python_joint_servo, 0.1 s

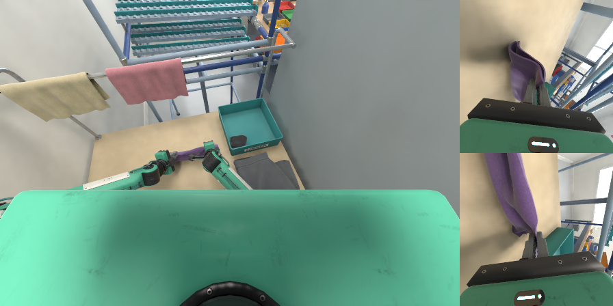R joints 5 -7 -44 86 -30 -53 -52, 541 114 103, 74 19 -64, 62 16 77, 5. L joints 14 59 -65 110 -23 -36 13, 496 294 102, 78 -18 -60, 62 16 76, 5. Torso joints 858. Base. Head 0 62. Camera 118 3 830, 47 0 -88, 0 -100 0
right.servo_j([0.090, -0.123, -0.768, 1.508, -0.526, -0.918, -0.901])
right.gripper.move(0.005)
left.servo_j([0.243, 1.035, -1.129, 1.914, -0.409, -0.628, 0.222])
left.gripper.move(0.005)
torso.move(0.858)
base.move(0.000, 0.000, 0.000)
head.move(-0.001, 1.082)

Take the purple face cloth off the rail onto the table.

right.servo_j([0.070, -0.116, -0.772, 1.509, -0.534, -0.911, -0.891])
right.gripper.move(0.004)
left.servo_j([0.236, 1.032, -1.153, 1.909, -0.448, -0.634, 0.260])
left.gripper.move(0.000)
head.move(-0.002, 1.082)
